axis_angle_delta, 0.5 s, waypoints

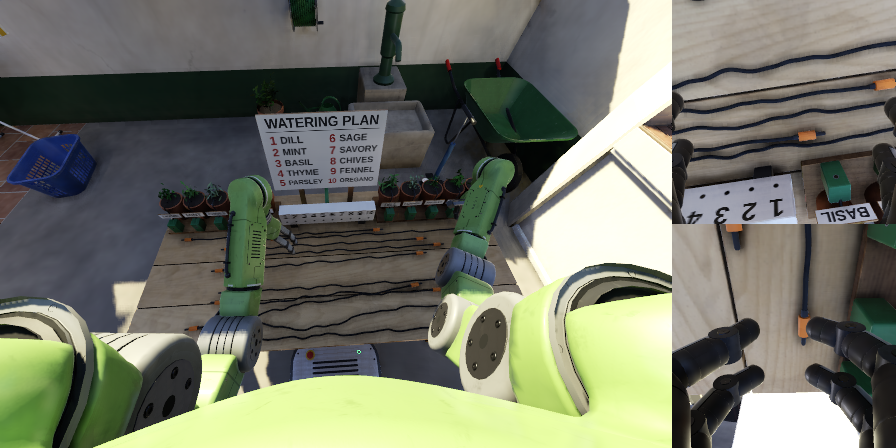R 517 -502 104, 0 -17 -99, 100 0 0, 30, tips 18 -23 147, 18 23 147, -18 23 147, -18 -23 147. L 441 186 148, 0 6 -100, 16 99 6, 126, tips 18 74 147, 18 -74 147, -18 -74 147, -18 74 147. Base. Camera 102 -5 800, 53 -3 -85, -6 -100 0

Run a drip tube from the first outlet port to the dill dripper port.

right position: 0.0 0.0 0.0; rotation: -0.26 -0.78 0.56 0.2; gripper: 3.0; index: 0.0 0.0 0.0; middle: 0.0 0.0 0.0; ring: 0.0 0.0 0.0
left position: 2.6 0.3 0.6; rotation: 0.01 -0.07 1.00 45.6
base: 0.0 0.0 0.0
